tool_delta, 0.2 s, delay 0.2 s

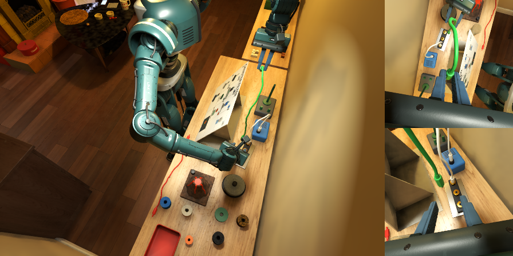R 193 823 411, 41 71 58, 82 0 -57, 43. L 253 531 603, -9 97 -23, -93 0 36, 13. Base. Camera 996, -1 85 53, 100 1 0

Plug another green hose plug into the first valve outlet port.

R506506499508500492503 L500500500500500500487 B500500500
